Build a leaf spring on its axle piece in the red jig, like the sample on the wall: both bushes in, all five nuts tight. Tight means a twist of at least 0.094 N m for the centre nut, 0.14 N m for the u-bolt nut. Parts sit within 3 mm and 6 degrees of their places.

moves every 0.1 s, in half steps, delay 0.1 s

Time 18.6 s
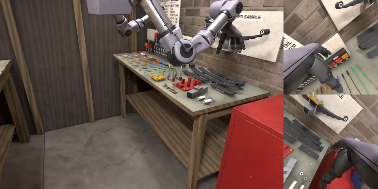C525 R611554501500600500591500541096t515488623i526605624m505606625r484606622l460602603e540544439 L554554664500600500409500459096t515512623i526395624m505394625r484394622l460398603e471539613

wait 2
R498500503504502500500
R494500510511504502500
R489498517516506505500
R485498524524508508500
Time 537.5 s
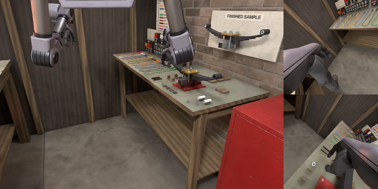C525 R542590563503600500447502585013t515527624i522566626m505543574r489540566l473538560e546548464 L389555554500600500500500400038t515490615i524418617m505457574r489460566l473462559e394551463

R486598500500464504500
R499608502
R503592499
R502562501
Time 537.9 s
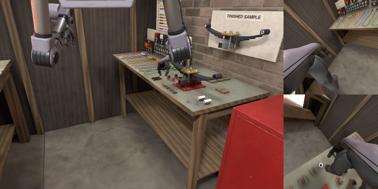C525 R538611563500600500425500566013t515527624i522566626m505543574r489540566l473538560e543548472 L389555554500600500500500400038t515490615i524418617m505457574r489460566l473462559e394551463

R499530502
hold
hold
hold
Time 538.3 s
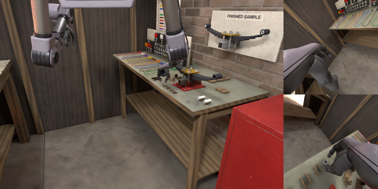C525 R538617563500600501425500566013t515527624i522566626m505543574r489540566l473538560e542548473 L389555554500600500500500400038t515490615i524418617m505457574r489460566l473462559e394551463

hold
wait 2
R500518500499496502500
R499532502499494502500
R499526502
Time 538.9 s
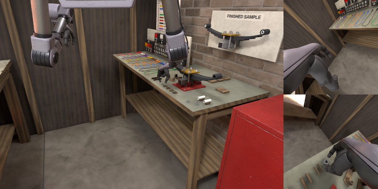C525 R538619563500600500424500565013t515527624i522566626m505543574r489540566l473538560e542548474 L389555554500600500500500400038t515490615i524418617m505457574r489460566l473462559e394551463

hold
hold
R500500500
hold
R500504500
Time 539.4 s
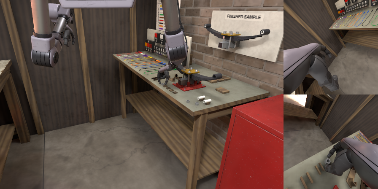C525 R538621563500600500424500564013t515527624i522566626m505543574r489540566l473538560e541547476 L389555554500600500500500400038t515490615i524418617m505457574r489460566l473462559e394551463

R500506500
R500506500
hold
R501504498
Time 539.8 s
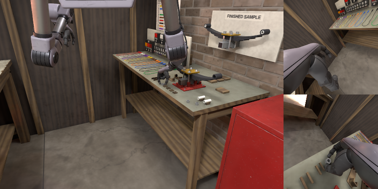C525 R538622563500600500424500564013t515527624i522566626m505543574r489540566l473538560e541547476 L389555555500600500500500400038t515490615i524418617m505457574r489460566l473462559e394551463

hold
R500500500
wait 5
R501500498i500499500
Rt500503500i499495500
Rt500504501
Ri499494500
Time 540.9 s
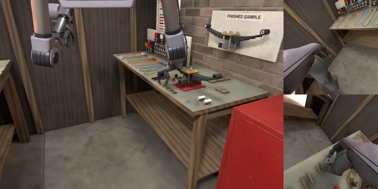C525 R538622563500600500424500564011t515528624i522565626m505543574r489540566l473538560e541547476 L389555554500600500500500400038t515490615i524418617m505457574r489460566l473462559e394551463

Rt500504500i499494500
Rt500506500i499494500
Rt500503499i500497499
Rt501508498i499493497m500500499r500500499l500500499
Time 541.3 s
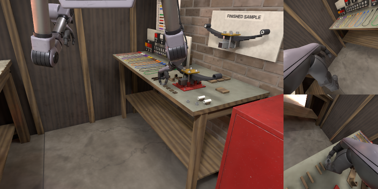C525 R538622563500600500424500564005t514531625i521559627m505543574r489540566l473538560e541547476 L389555555500600500500500400038t515490615i524418617m505457574r489460566l473462559e394551463

Rt502514496i499488495m500500497r500500497l500500497
Rt502516495i499486494
Rm500500497r500500497
R499498502t503516495i499485494m500500497r500500497l500500498
